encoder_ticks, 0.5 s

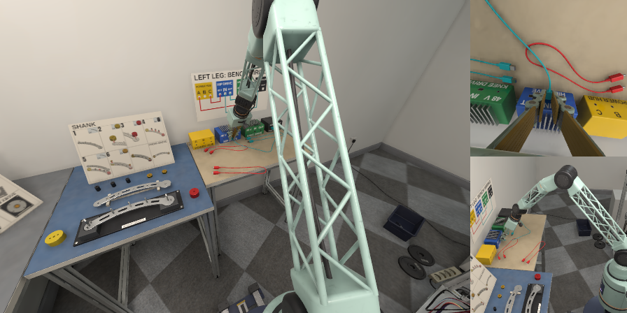R joints 17 40 97 32 16 -45, 972 -233 60, 50 0 -86, 0 100 0, 16. Torso joints 19. Base. Camera 58 173 614, 73 -34 -59, -42 -91 0
2239,2505,3150,2409,2233,1535,16,19,0,0,2048

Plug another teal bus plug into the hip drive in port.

2240,2503,3156,2443,2224,1499,29,19,0,0,2048
